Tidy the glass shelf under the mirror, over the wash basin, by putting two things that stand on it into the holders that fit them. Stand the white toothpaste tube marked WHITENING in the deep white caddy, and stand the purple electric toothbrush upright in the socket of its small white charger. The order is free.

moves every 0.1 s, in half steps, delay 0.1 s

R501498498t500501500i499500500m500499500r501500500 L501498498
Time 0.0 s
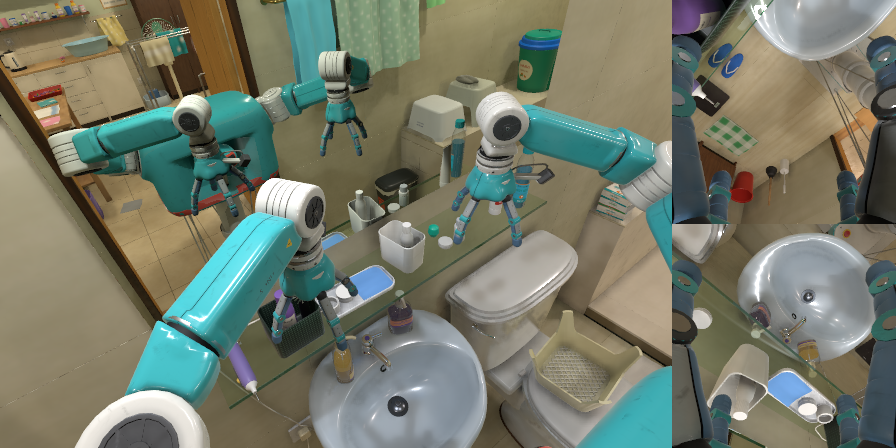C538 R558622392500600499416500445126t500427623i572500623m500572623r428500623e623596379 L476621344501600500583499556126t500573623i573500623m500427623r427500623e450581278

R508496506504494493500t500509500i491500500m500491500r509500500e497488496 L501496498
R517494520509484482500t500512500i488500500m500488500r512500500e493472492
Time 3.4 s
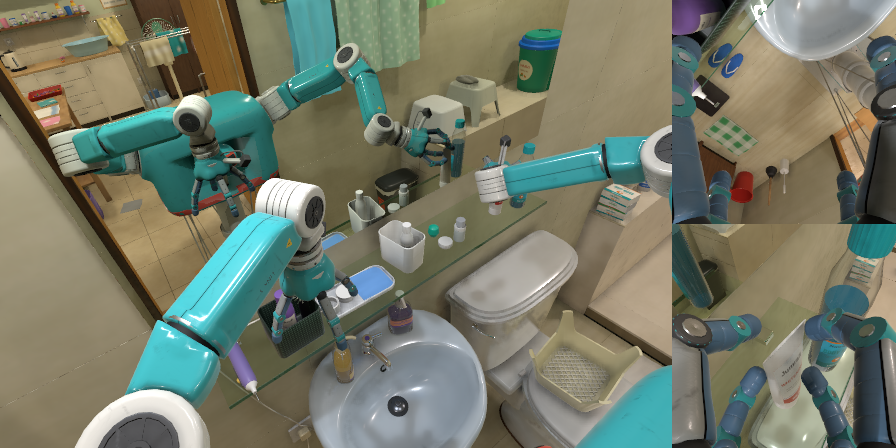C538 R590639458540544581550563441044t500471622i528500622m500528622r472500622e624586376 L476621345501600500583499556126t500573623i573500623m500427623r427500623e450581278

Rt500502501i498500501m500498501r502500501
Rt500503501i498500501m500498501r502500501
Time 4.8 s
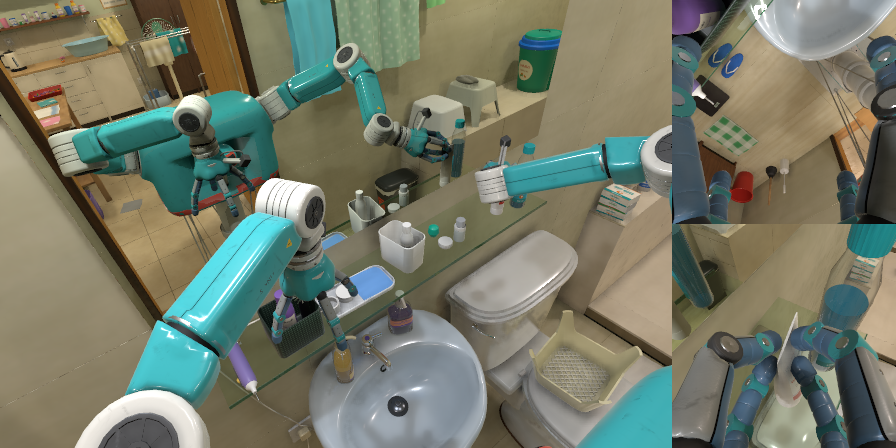C538 R590639457540544581550563441012t500490623i514500624m500515624r486500624e624586376 L476621344501600500583499556126t500573623i573500623m500427623r427500623e450581278

Rt500505500i496500500m500500499r501500499
Rt500504498i494500497m500493497r508500496
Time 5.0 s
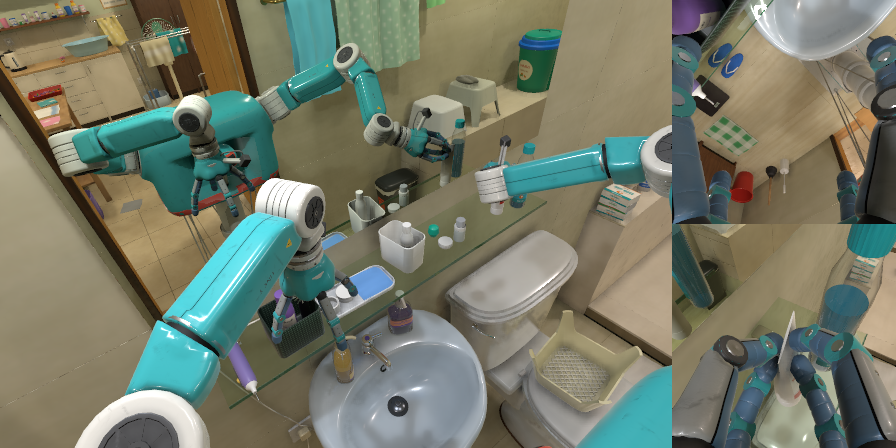C538 R590639457540544581550563441010t500492624i513500625m500515624r488500624e624586376 L476621344501600500583499556126t500573623i573500623m500427623r427500623e450581278

Rt500509494i485500491m500483491r516500491
Rt500514489i477500484m500476485r524500485
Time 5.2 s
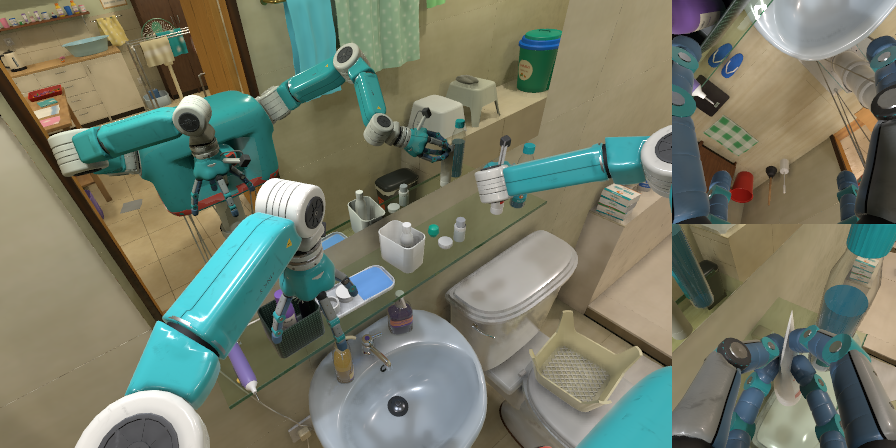C538 R590639457540544581550563441008t500493623i511500623m500514623r490500623e624586376 L476621344501600500583499556126t500573623i573500623m500427623r427500623e450581278

Rt500515489i477500483m500474483r523500484
Ri478500484r522500485
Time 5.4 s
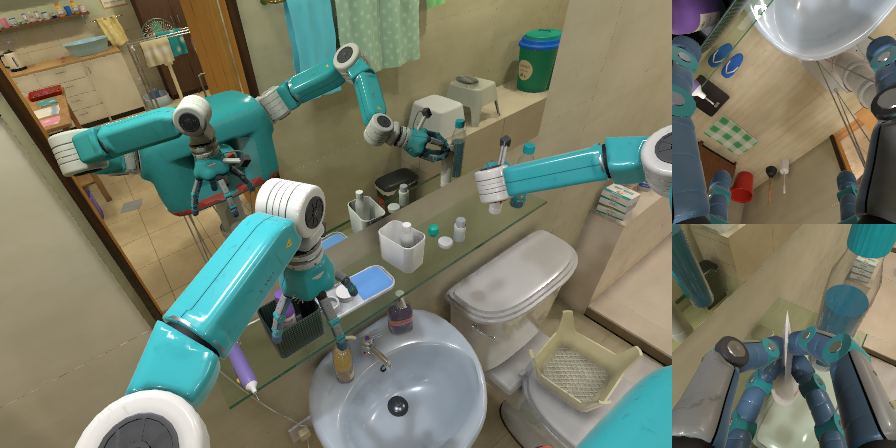C538 R590639457540544581550563441006t500494622i510500622m500513623r491500623e624586376 L476621344501600500583499556126t500573623i573500623m500427623r427500623e450581278

Rt500514491i478500485m500475484
R503496499
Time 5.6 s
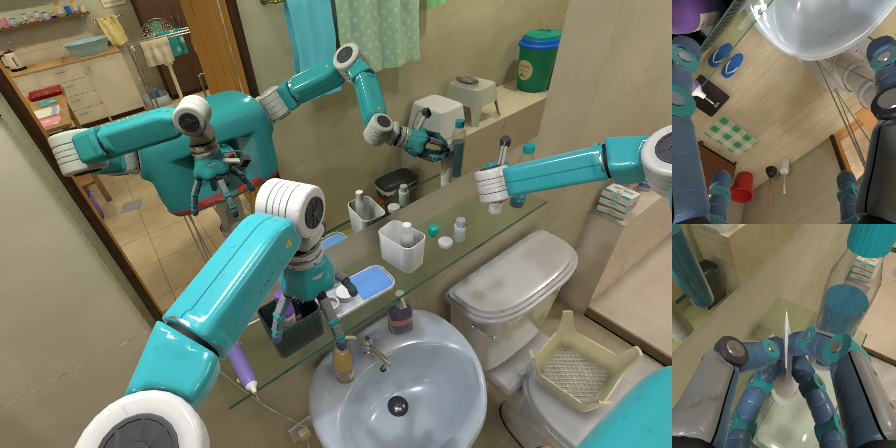C538 R590639457540544581550563441006t500494622i510500622m500513623r491500623e624586376 L476621344501600500583499556126t500573623i573500623m500427623r427500623e450581278

hold
hold
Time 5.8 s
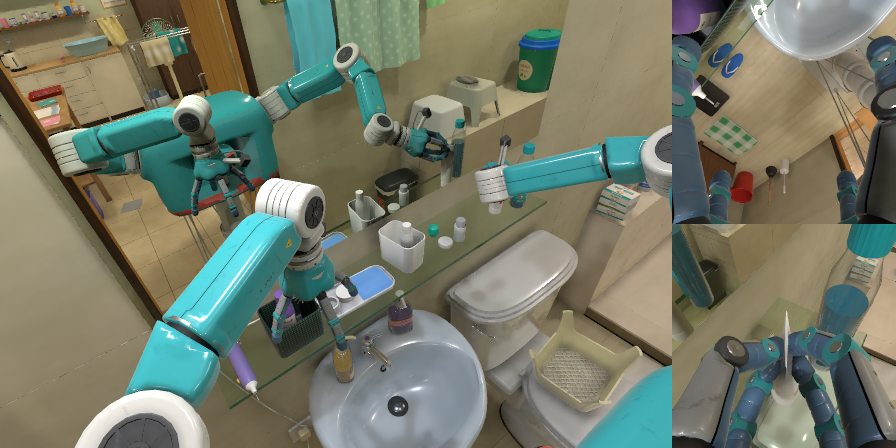C538 R590639457540544581550563441006t500494622i510500622m500513623r491500623e624586376 L476621344501600500583499556126t500573623i573500623m500427623r427500623e450581278

hold
R504494497
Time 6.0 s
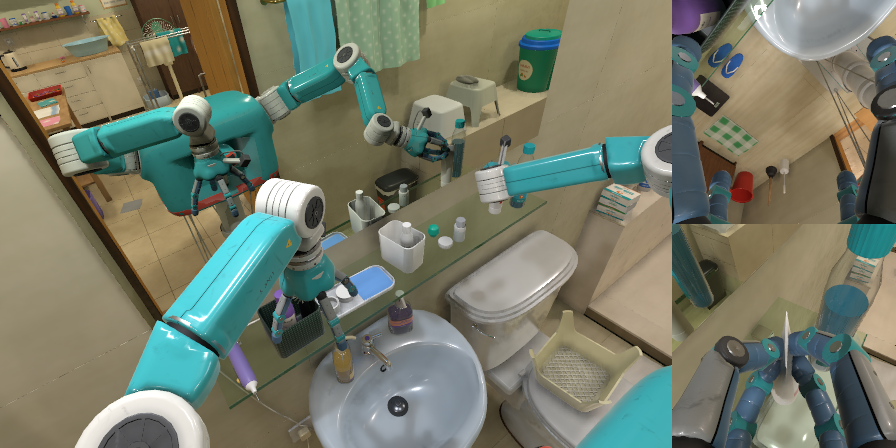C538 R590639457540544581550563441006t500494622i510500622m500513623r491500623e624586376 L476621344501600500583499556126t500573623i573500623m500427623r427500623e450581278

R504492497
Ri478501485m500474483r522501486
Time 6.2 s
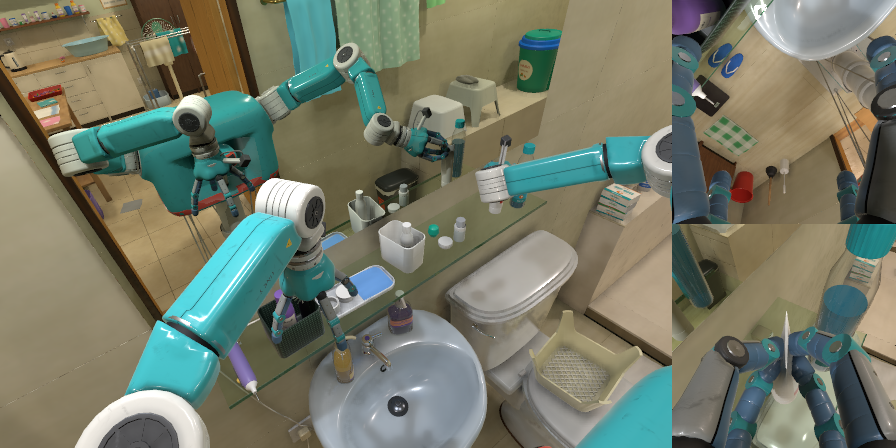C538 R591638457540544581550563441006t500494622i510500622m500513623r491500623e624586376 L476621345501600500583499556126t500573623i573500623m500427623r427500623e450581278

hold
Ri478501485r522501485
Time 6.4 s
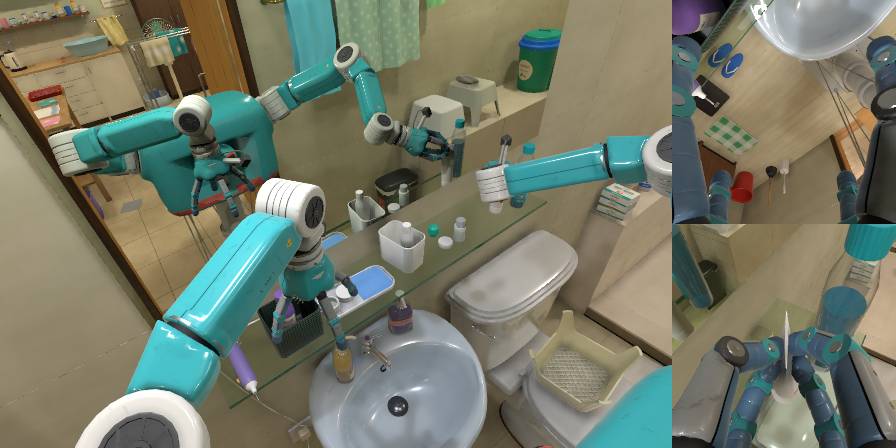C538 R591638457540544581550563441006t500494622i510500622m500513623r491500623e624586376 L476621345501600500583499556126t500573623i573500623m500427623r427500623e450581278

Ri478501485m500475483r522501485
R494488495i478501485r522501485
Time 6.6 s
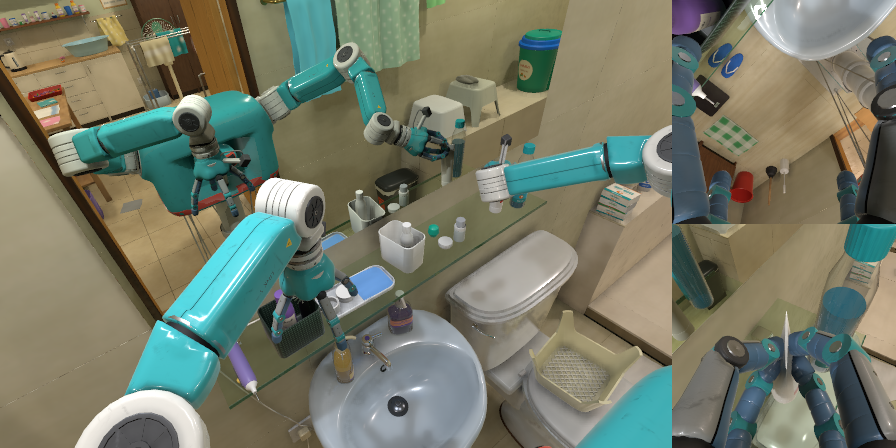C538 R591638457540544581550563441006t500494622i510500622m500513623r491500623e624586376 L476621345501600500583499556126t500573623i573500623m500427623r427500623e450581278

R480470487500498500500i478502485r522502485
R462458478500490500500i478502485r522502485
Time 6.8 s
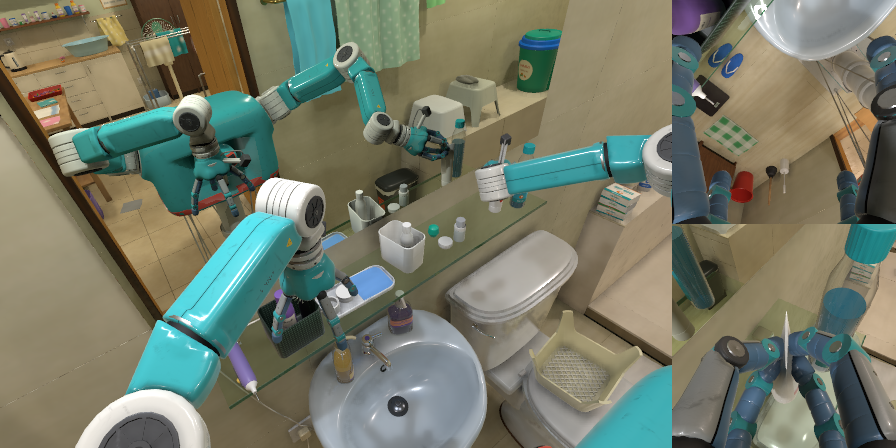C538 R589636457539544581550563441006t500494622i510500622m500513623r491500623e623585375 L477621345501600500583499556126t500573623i573500623m500427623r427500623e450581278

R447454472500478500500i478502485r522502485e498472486
R437456469502470501500i478502485r522502486
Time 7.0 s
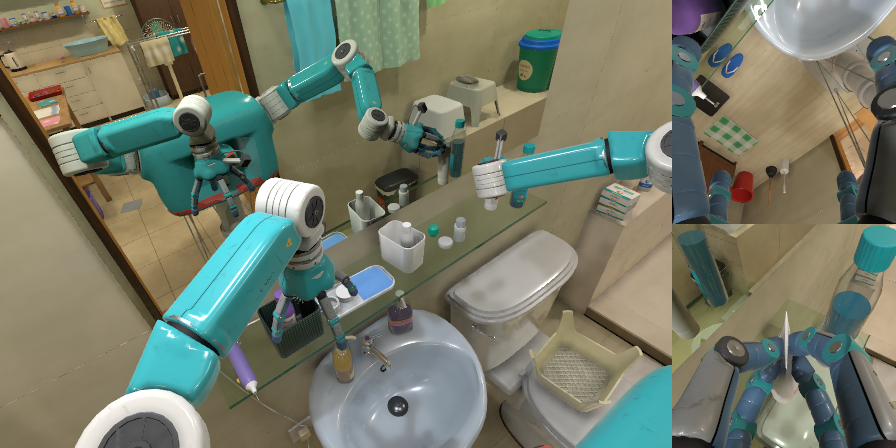C538 R583631454533544583555563445006t500494622i510500622m500513623r491500623e623582374 L476621345501600500583499556126t500573623i573500623m500427623r427500623e450581278

R428458469502466501500i478502486r522502486
R423460471500464500500i478502486m500474483r522502486
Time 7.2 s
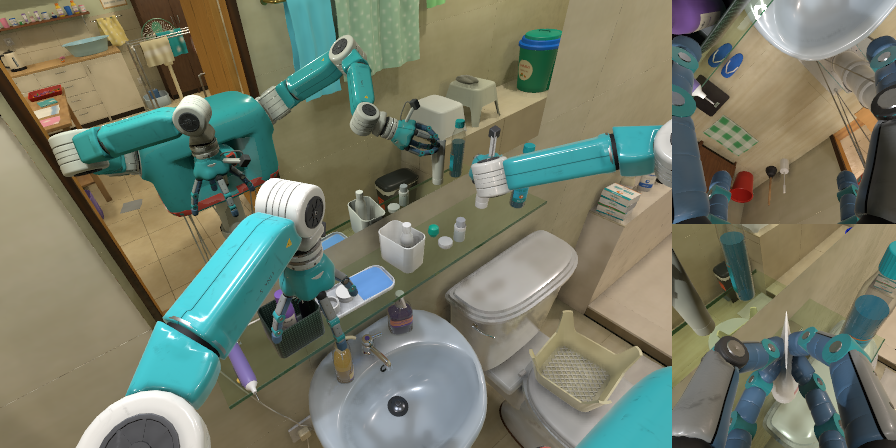C538 R575627451522544587561564453006t500494622i510500622m500513623r491500623e624579372 L476621344501600500583499556126t500573623i573500623m500427623r427500623e450581278

R418458471500464500500i478502486r522502486
R419458469500464500500i479502485m500474482r522502485
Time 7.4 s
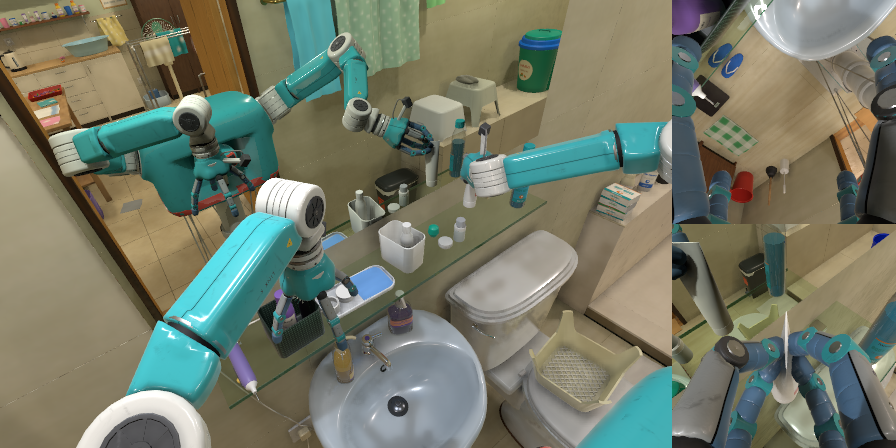C538 R563622447507544590568564464006t500494622i510500623m500513623r491500623e623578372 L476621345501600500583499556126t500573623i573500623m500427623r427500623e450581278

R419458469500464500500i479502485m500475483r522502486
R420462467500464500500i479502486r522502486 L502496496
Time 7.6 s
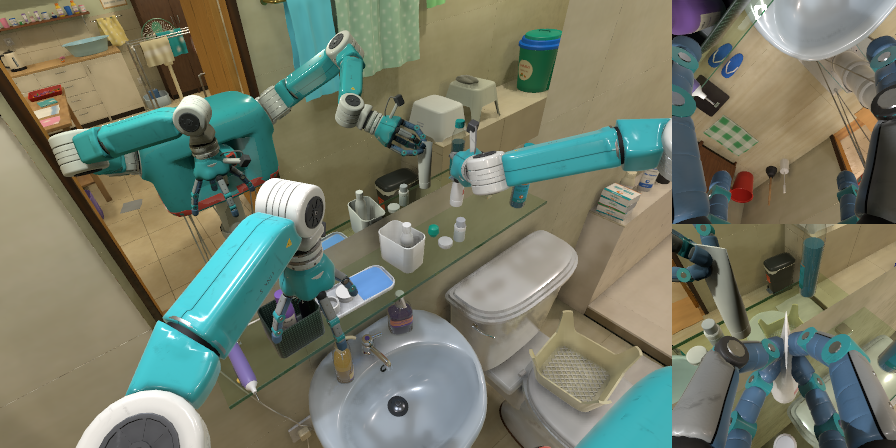C538 R556619445498544590571563471006t500494622i510500622m500513623r491500623e622576371 L476621345501600500583499556126t500573623i573500623m500427623r427500623e450581278

R421464466500464500500i479502486r522502486e486482493
R424466465502464501500i479502486r522502486e489482492
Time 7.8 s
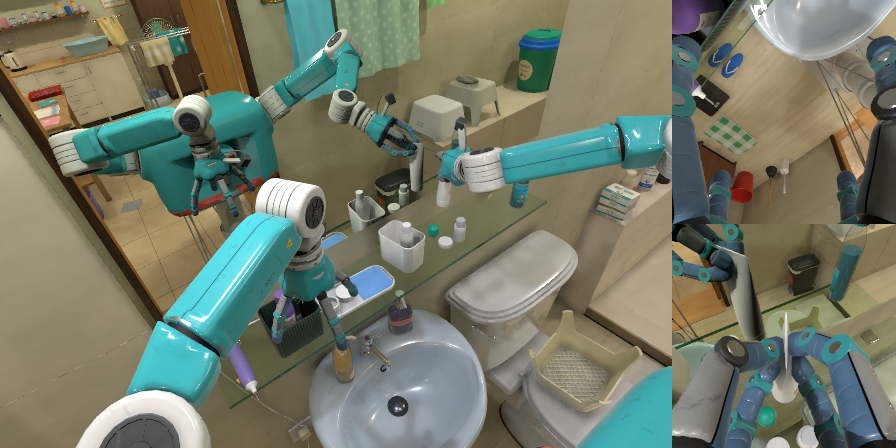C538 R547616441486544589575563480006t500494622i510500622m500513623r491500623e621574370 L477621344501600500583499556126t500573623i573500623m500427623r427500623e450581278

R426468461502464501500i479503486r522503486
R428474456500464500500i479503486r522503486
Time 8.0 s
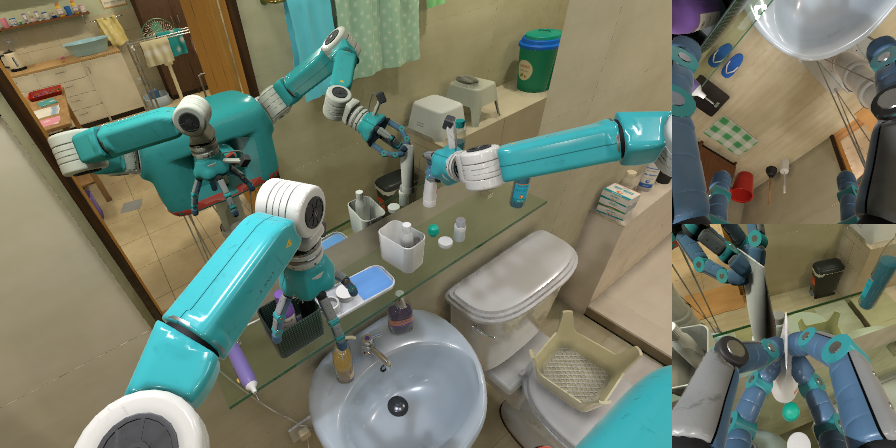C538 R539613437474544586577564491006t500494622i510500622m500513623r491500623e620573369 L476621344501600500583499556126t500573623i573500623m500427623r427500623e450581278

R433478451500464500500t500513492i479503486r522503486
R439484452500466500500i479503486r522503486
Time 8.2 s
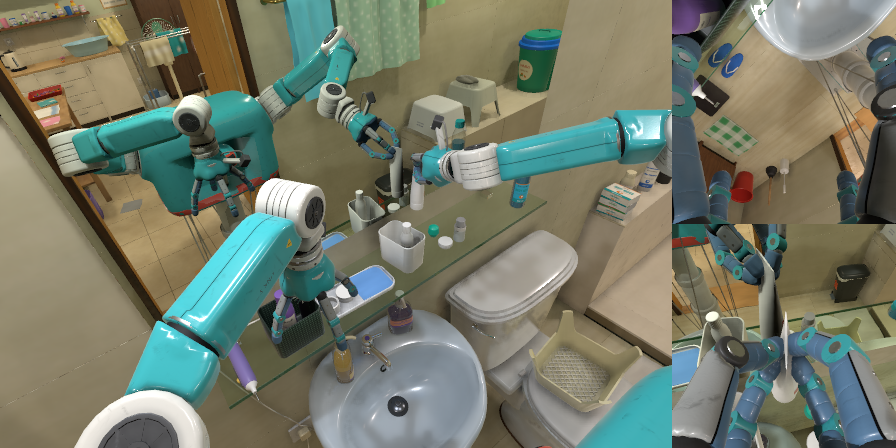C538 R529610431460544580577564504006t500494622i510500622m500513623r491500623e619572369 L476621344501600500583499556126t500573623i573500623m500427623r427500623e450581278

R448490457500468500500i479503486r521503486
R457500462500474500500i479503485m500474482r521503485
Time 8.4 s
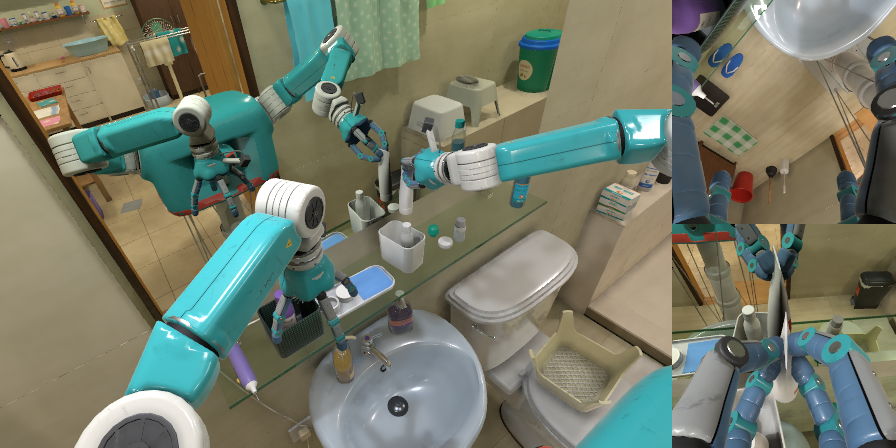C538 R523610426451544575576563512006t500494622i510500622m500513623r491500623e618572369 L476621344501600500583499556126t500573623i573500623m500427623r427500623e450581278

R465508468500484500500i479503485r521503485
R474508477500492500500i479503486r521503486
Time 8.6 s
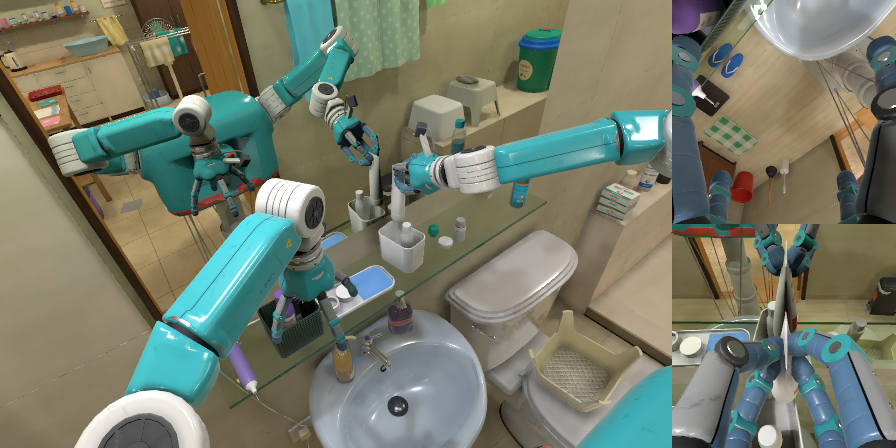C538 R520611424448544573576563516006t500494622i510500622m500513623r491500623e617573369 L477621344501600500583499556126t500573623i573500623m500427623r427500623e450581278

R489502487i479503486r521503486
Ri479503486r521503486
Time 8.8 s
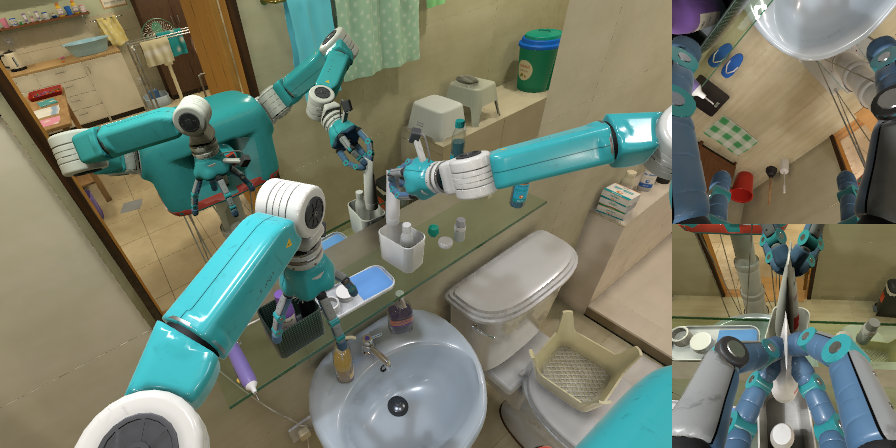C538 R518612422447544572576563517006t500494622i510500622m500513623r491500623e616573369 L476621344501600500583499556126t500573623i573500623m500427623r427500623e450581278

Ri479503486r521503486
Ri479503486r521503486
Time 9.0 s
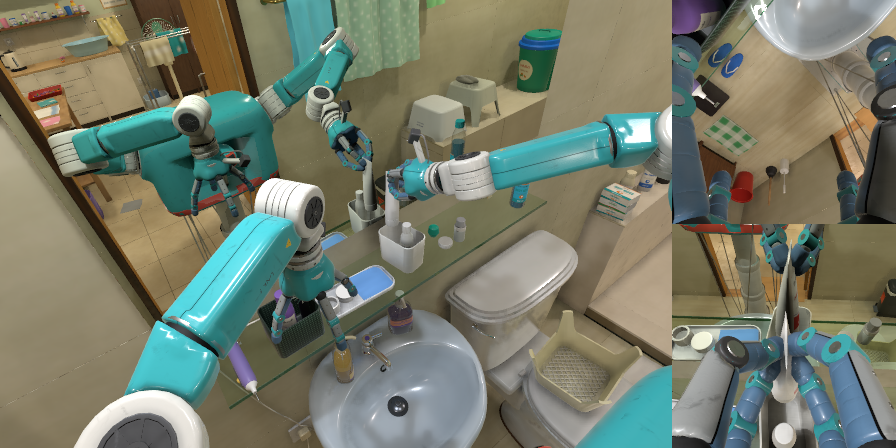C538 R518612422447544572576563516006t500494622i510500622m500513623r491500623e616573369 L476621344501600500583499556126t500573623i573500623m500427623r427500623e450581278

R501496498i479503486r521504486
R501500498i479503486r521504486
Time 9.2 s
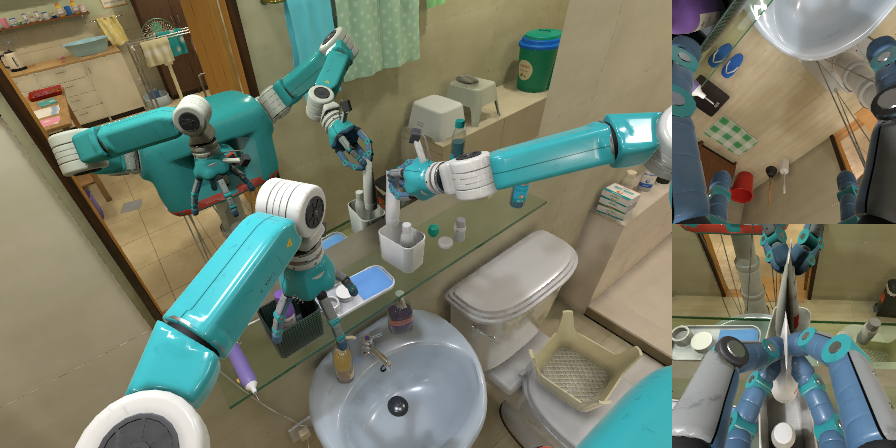C538 R518612422447544573576563516006t500494622i510500622m500513623r491500623e616573369 L476621344501600500583499556126t500573623i573500623m500427623r427500623e450581278

R502516496496500498500i479504486r521504486
R503534495495500497500i479504486r521504486
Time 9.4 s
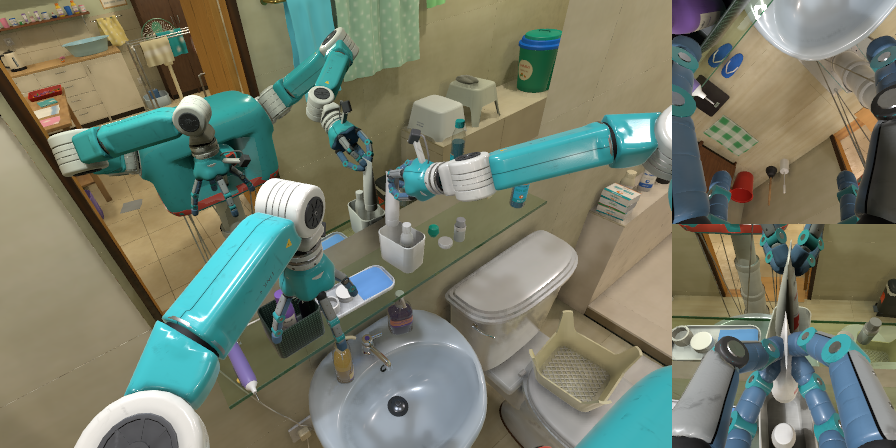C538 R518614422447545572576563516006t500494622i510500622m500513623r491500623e616573370 L476621344501600500583499556126t500573623i573500623m500427623r427500623e450581278

R500552496496500498500i479504486r521504487
R499562497i479504486m500474481r521504486
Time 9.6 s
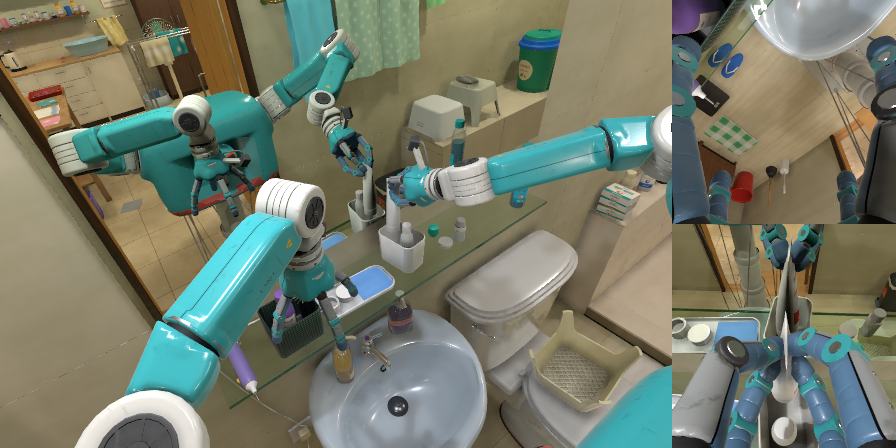C538 R518620422448547571576563515006t500494622i510500622m500513623r491500623e615575371 L477621344501600500583499556126t500573623i573500623m500427623r427500623e450581278

R501560498i479504486r521504486
R501552498499500502500i479504486r521504486
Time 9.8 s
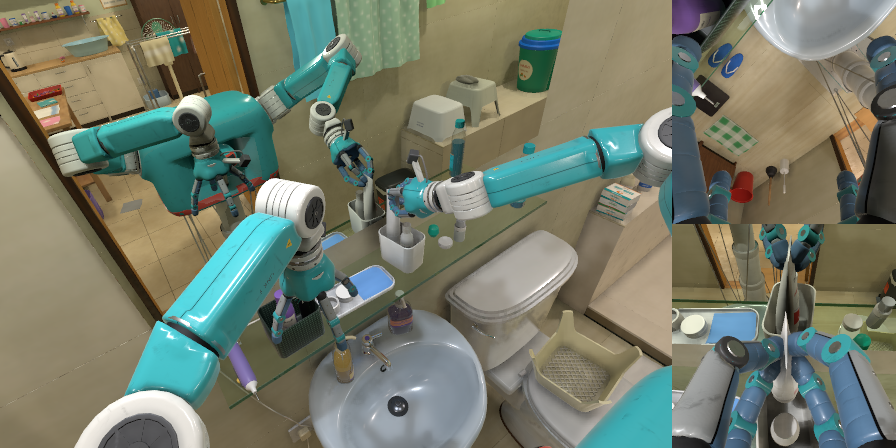C538 R518627422448547571577563515006t500494622i510500622m500513623r491500623e614579373 L476621345501600500583499556126t500573623i573500623m500427623r427500623e450581278

R502538496i479504486r521504486
R502526496500500500500i479504486r521504486
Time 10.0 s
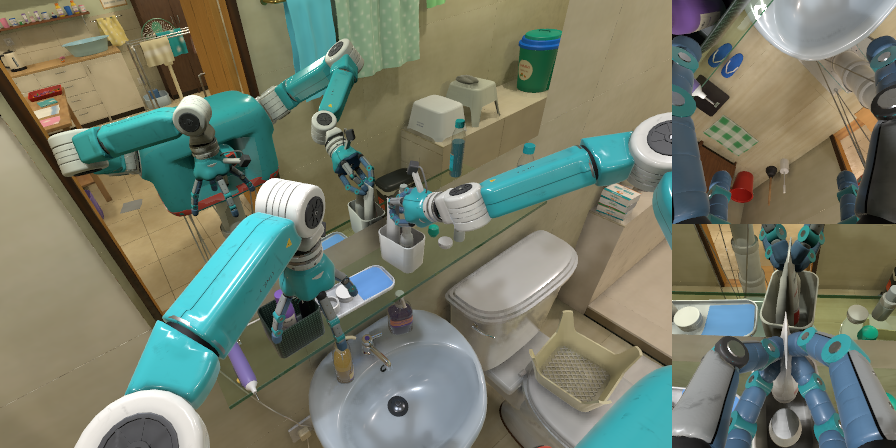C538 R518632422448547571576563514006t500494622i510500622m500513623r491500623e613581374 L476621344501600500583499556126t500573623i573500623m500427623r427500623e450581278

R501522498i479504486r521504486
R501520498i479504486r521504486
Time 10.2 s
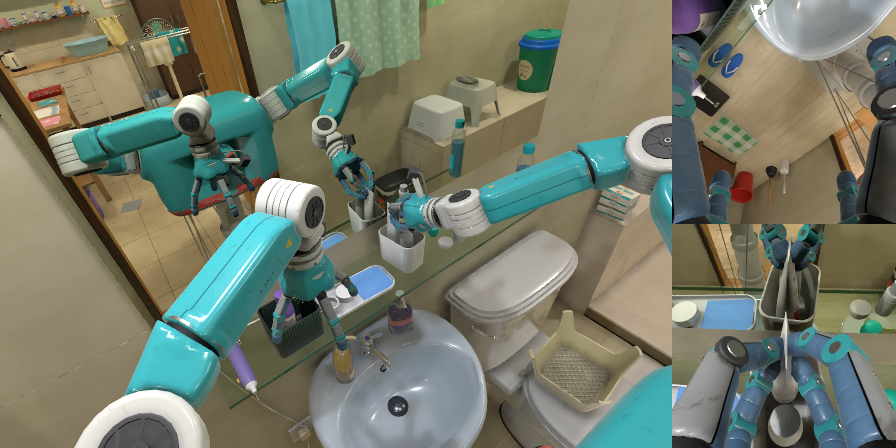C538 R518635422448547571576563514006t500494622i510500622m500513623r491500623e613583375 L476621344501600500583499556126t500573623i573500623m500427623r427500623e450581278

R501510498i479504486r521504486
Ri479504486r521504486
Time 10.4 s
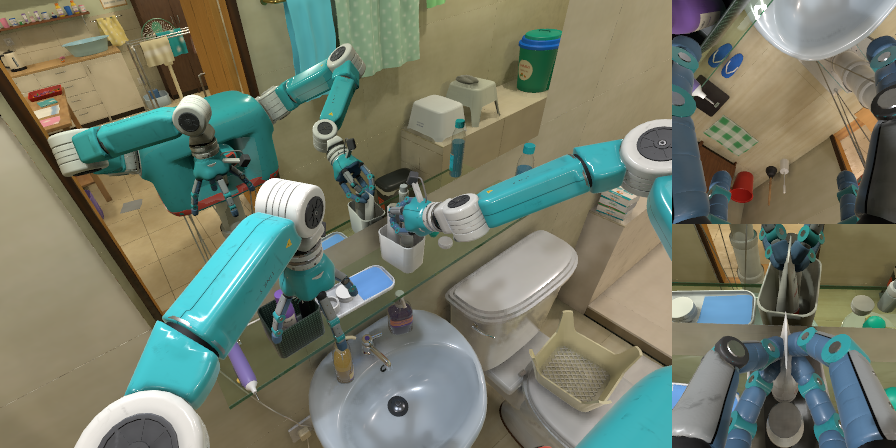C538 R518637422448547571576563514006t500494622i510500622m500513623r491500623e613584376 L476621345501600500583499556126t500573623i573500623m500427623r427500623e450581278

R502496496i479504486m500473481r521504486
Ri479504486r521504486
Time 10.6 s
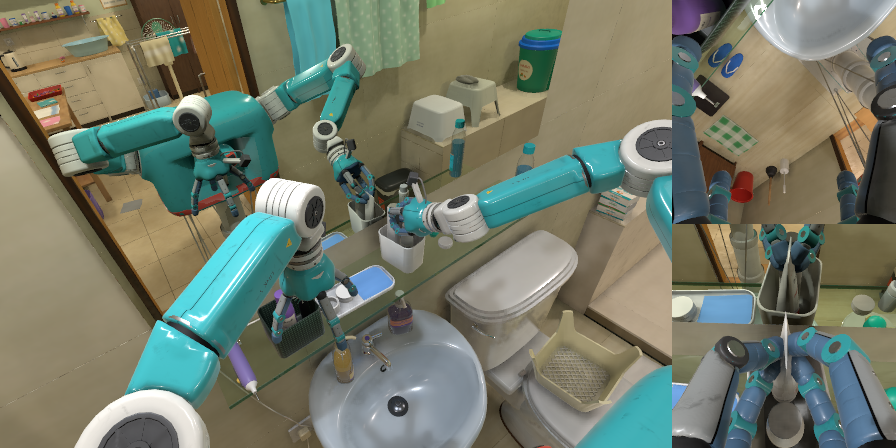C538 R518637422448547571576563514006t500494622i510500622m500513623r491500623e613584376 L476621344501600500583499556126t500573623i573500623m500427623r427500623e450581278

Rt500510494i484502490m500479486r516502490
Rt500503498i494501497m500492496r506501497
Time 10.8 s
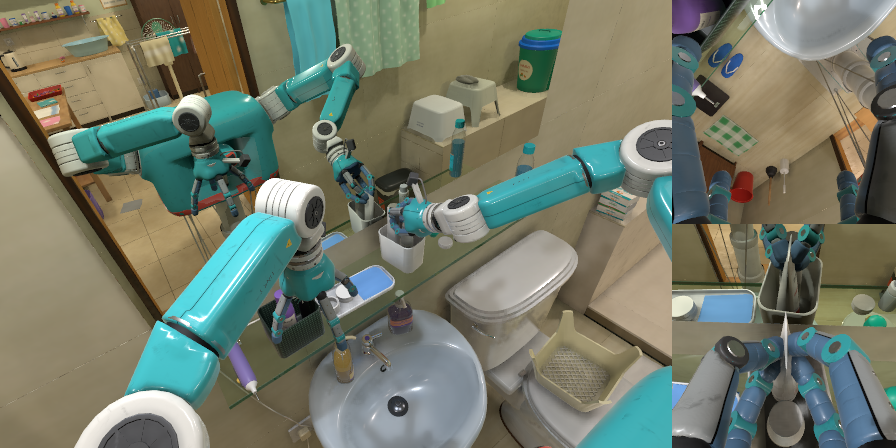C538 R518637422448547571576563514006t500494622i510500622m500513623r491500623e613584376 L476621344501600500583499556126t500573623i573500623m500427623r427500623e450581278

Rt500499500i501500500m500501500r499500500
Rt500498500i502500500m500502500r498500500
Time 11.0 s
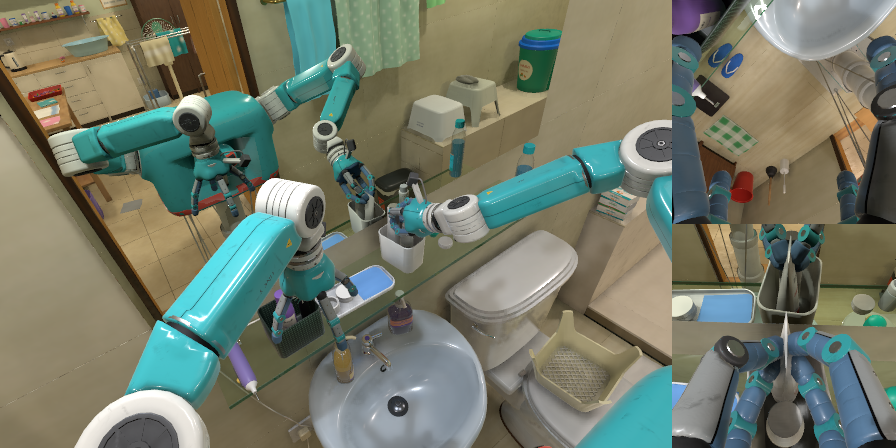C538 R518637422448547571576563514009t500492622i511500623m500514623r489500623e613584376 L476621344501600500583499556126t500573623i573500623m500427623r427500623e450581278

Rt500497500i503500500m500503500r497500500
Rt500496500i504500500m500504500r496500500
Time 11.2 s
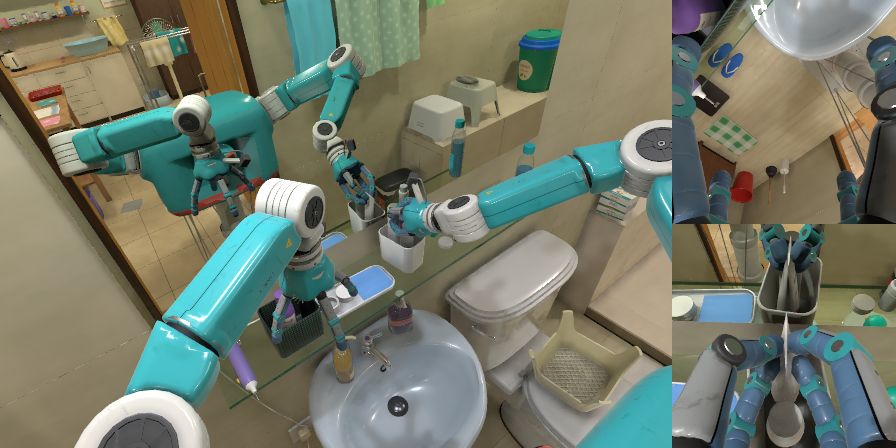C538 R518637422448547571576563514011t500491622i512500623m500515623r488500623e613584376 L476621344501600500583499556126t500573623i573500623m500427623r427500623e450581278

Rt500486500i512500500m500512500r488500500
Rt500484501i513500500m500512500r486500500
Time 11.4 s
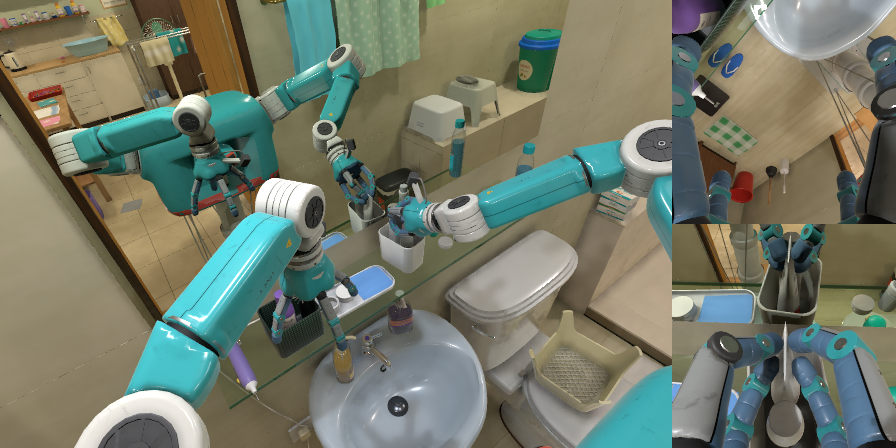C538 R518637422448547571576563514020t500486623i516500623m500519623r484500623e613584376 L476621344501600500583499556126t500573623i573500623m500427623r427500623e450581278

Rm500508500
hold
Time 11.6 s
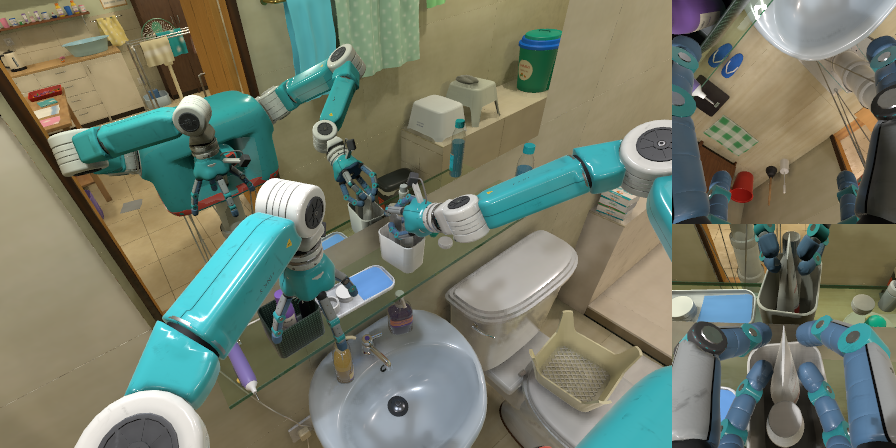C538 R518637422448547571576563514038t500475623i524500623m500526623r476500623e613584376 L476621344501600500583499556126t500573623i573500623m500427623r427500623e450581278

hold
hold
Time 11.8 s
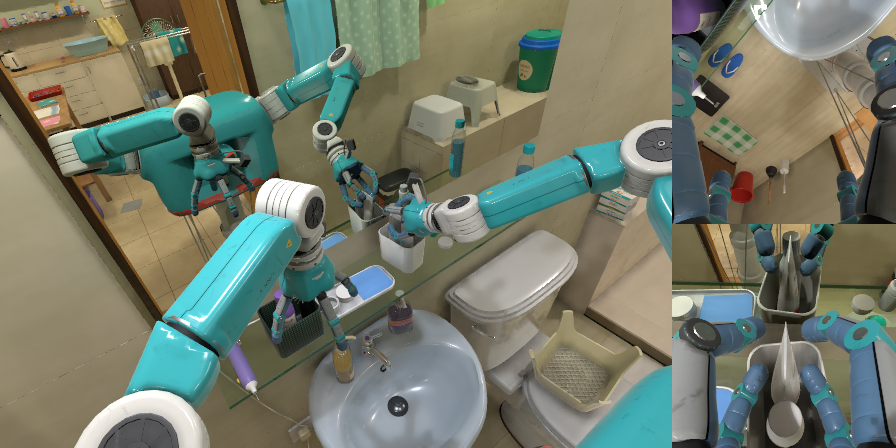C538 R518637422448547571576563514040t500474623i526500623m500527623r474500623e613584376 L476621344501600500583499556126t500573623i573500623m500427623r427500623e450581278

R501492498
R502472496e503480490
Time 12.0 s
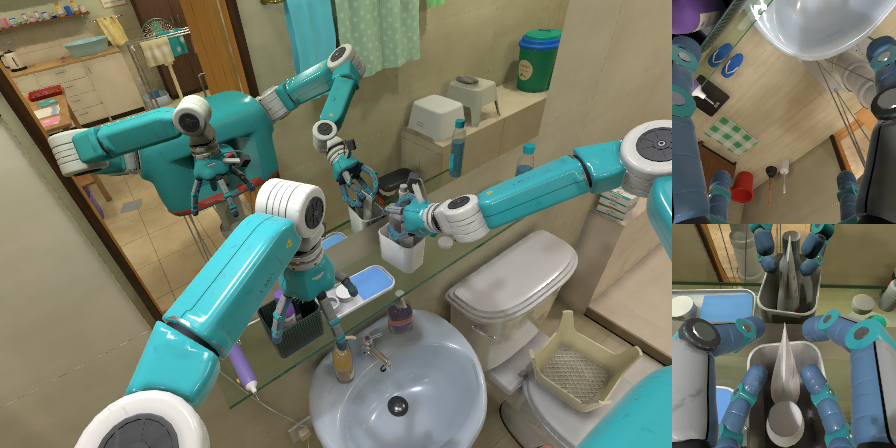C538 R518637422448547571576563514040t500474623i526500623m500527623r473500623e613584376 L476621344501600500583499556126t500573623i573500623m500427623r427500623e450581278

R506448492
R512434481
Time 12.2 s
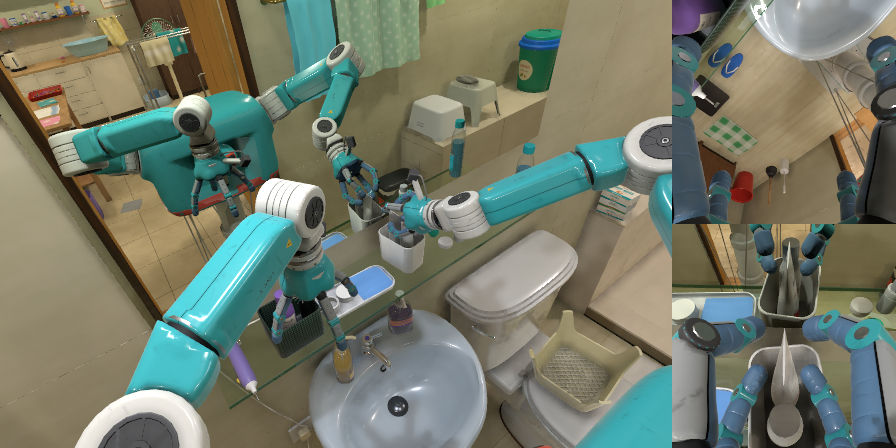C538 R519631422448547571576563514040t500474623i526500623m500527623r473500623e614580374 L476621345501600500583499556126t500573623i573500623m500427623r427500623e450581278

R521432473
R538436457
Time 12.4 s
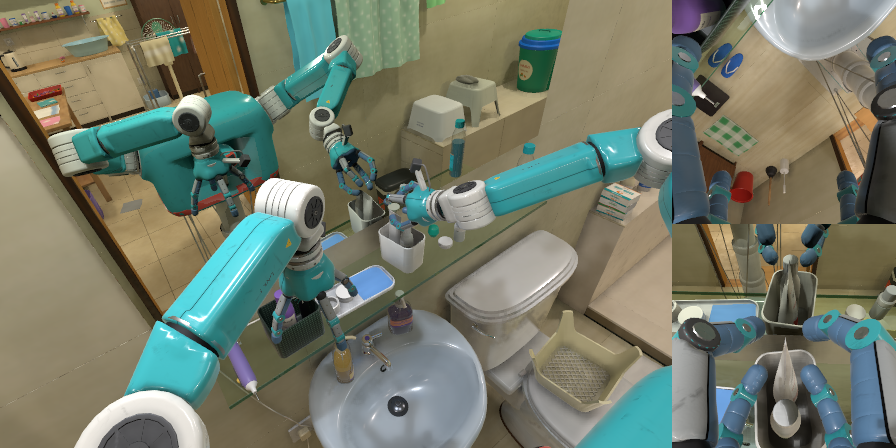C538 R521624419448547571576563514040t500474623i526500623m500527623r473500623e617576372 L476621344501600500583499556126t500573623i573500623m500427623r427500623e450581278

R555444445
R572458448
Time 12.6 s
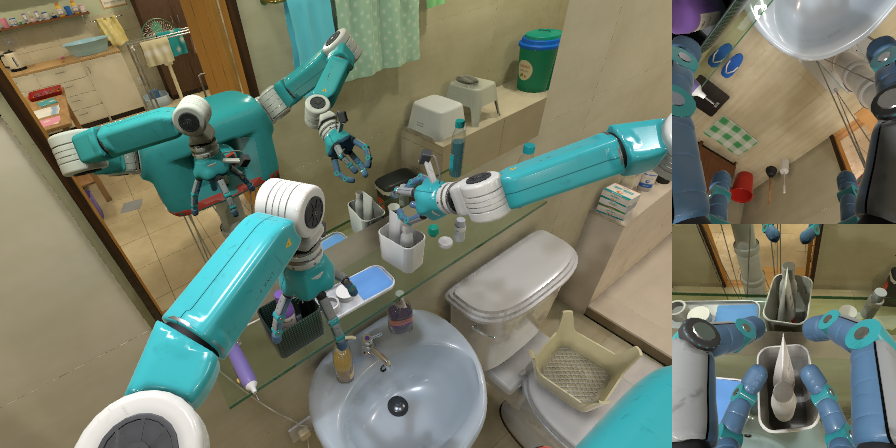C538 R526618413448547571576563514040t500474623i526500623m500527623r473500623e624573369 L476621344501600500583499556126t500573623i573500623m500427623r427500623e450581278

R582474459
R576486474
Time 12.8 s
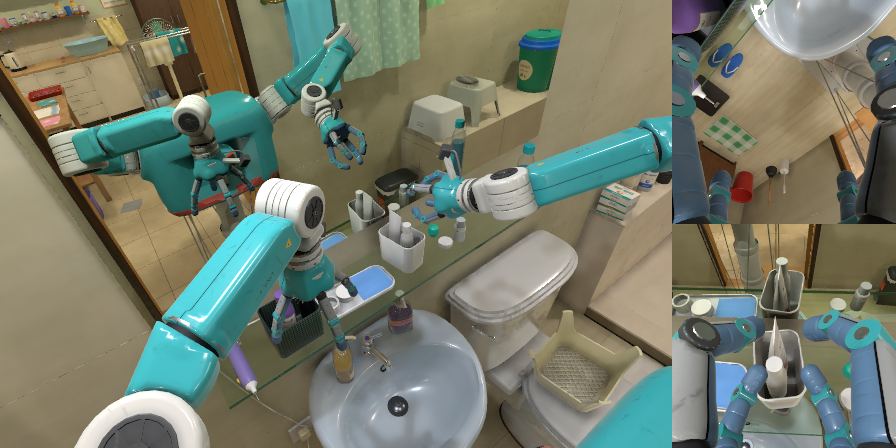C538 R535616409448547571576563514040t500474623i526500623m500527623r473500623e633573366 L476621344501600500583499556126t500573623i573500623m500427623r427500623e450581278

R558492485
R530496491
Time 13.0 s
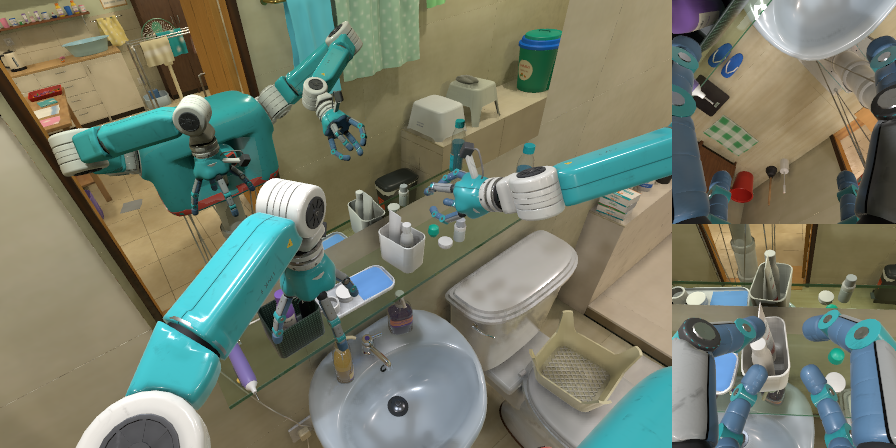C538 R542615407447547571576563514040t500474623i526500623m500527623r473500623e640574364 L477621344501600500583499556126t500573623i573500623m500427623r427500623e450581278

hold
R501496498
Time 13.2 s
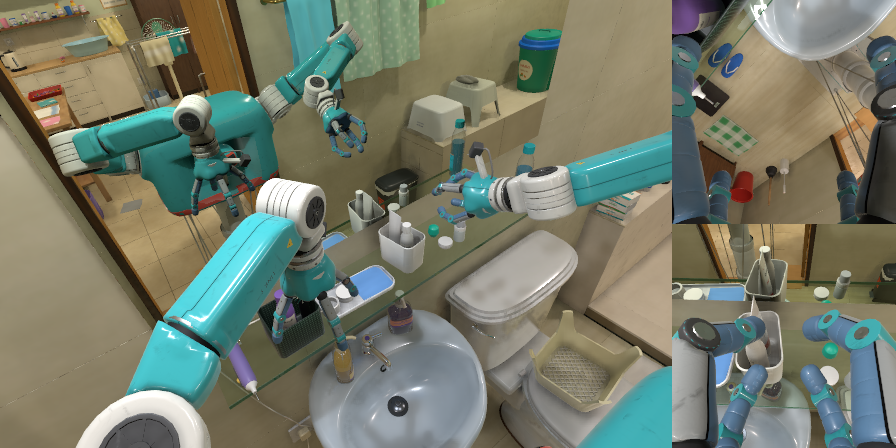C538 R543615407448547571576563514040t500474623i526500623m500527623r473500623e641574364 L477621344501600500583499556126t500573623i573500623m500427623r427500623e450581278

hold
L499496497500498500500t500496500i496500500m500504500r504500500
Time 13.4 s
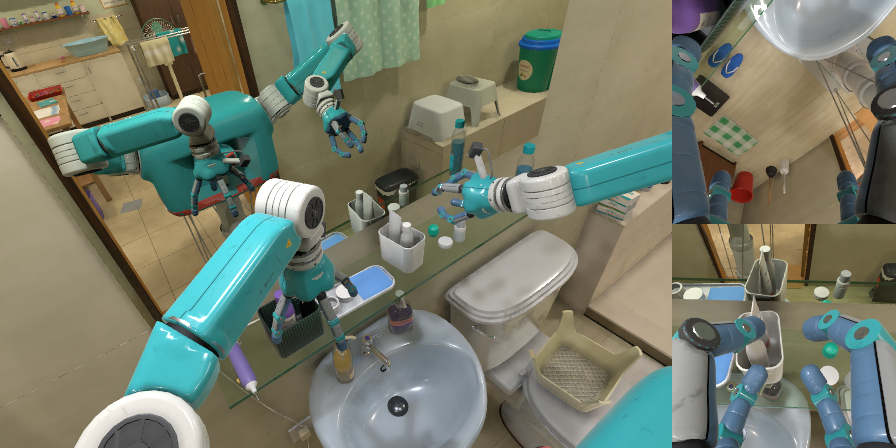C538 R543615407448547571576563514040t500474623i526500623m500527623r473500623e641574364 L476621344501600500583499556126t500573623i573500623m500427623r427500623e450581278

L492496494500484500500t500488500i488500500m500512500r512500500
L482496491501468498500t500488500i488500500m500512500r512500500
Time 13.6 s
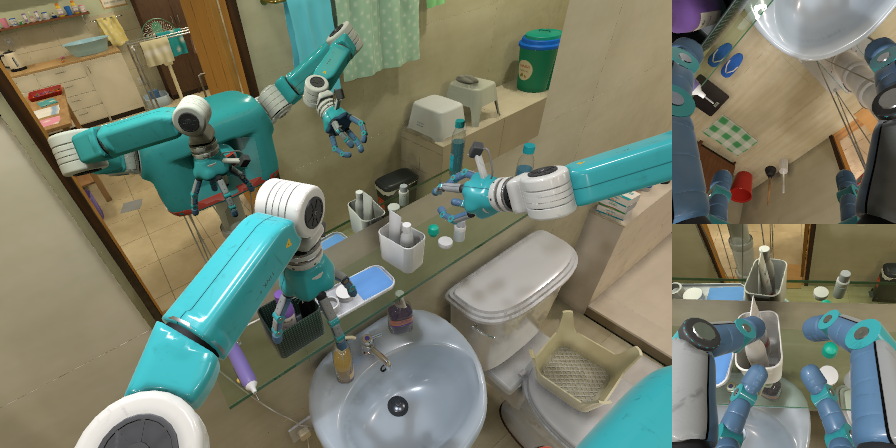C538 R543615407448547571576563514040t500474623i526500623m500527623r473500623e641574364 L475621344501600500578499562115t500564624i564500624m500436624r436500624e450581277

L478498491501452498500t500490500i489500500m500511500r511500500
L478500491501440498500t500494500i489500500m500511500r511500500
